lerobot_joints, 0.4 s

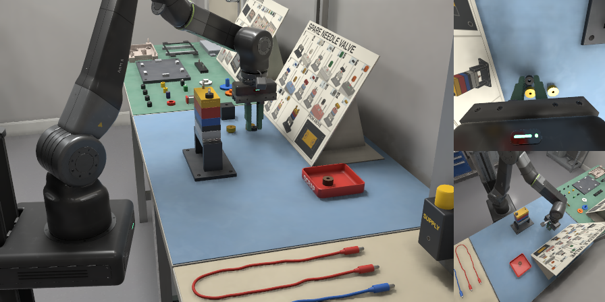R joints -39 35 82 0 63 -62, 491 270 32, 0 0 -100, -98 -20 0, 18. Torso joints 380. Base. Camera 363 -1150 598, 3 91 -41, 100 -4 -1
{"j1.pos": -39.5, "j2.pos": 34.7, "j3.pos": 82.0, "j4.pos": 0.0, "j5.pos": 63.3, "j6.pos": -62.0, "grip.pos": 17, "t1.pos": 380.0, "forward.pos": 0.0, "left.pos": 0.0, "turn_left.pos": 0.0}

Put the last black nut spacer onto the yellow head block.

{"j1.pos": -39.4, "j2.pos": 30.0, "j3.pos": 77.2, "j4.pos": 0.0, "j5.pos": 72.7, "j6.pos": -62.1, "grip.pos": 14, "t1.pos": 380.0, "forward.pos": -0.1, "left.pos": 0.1, "turn_left.pos": 0.0}
